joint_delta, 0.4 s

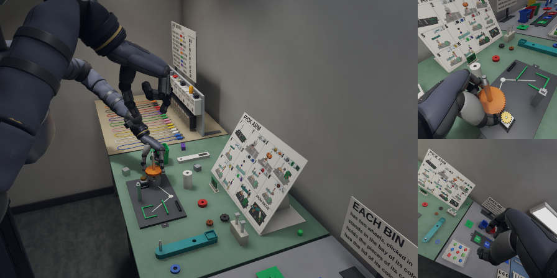R joints 93 70 -44 120 92 -103 37, 421 -301 557, 0 0 -100, 98 19 0, 23, tips 14 21 124, 15 74 125, 6 43 74, -10 40 66, -21 39 59. L joints 30 70 -72 108 73 -16 22, 414 228 84, -14 -44 -89, -95 31 0, 42, tips 17 -9 125, 15 -87 128, 7 -45 63, -10 -43 56, -22 -42 51. Torso joints 822. Base. Camera 426 -872 788, 17 87 -47, 98 -18 1

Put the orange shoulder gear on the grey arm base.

R500501500501501500500501t500500500i500500500m500500499r500500500l500500500 L490475485462519525462485t501495500i500503499m500500500r500500500l500500500 B500500500
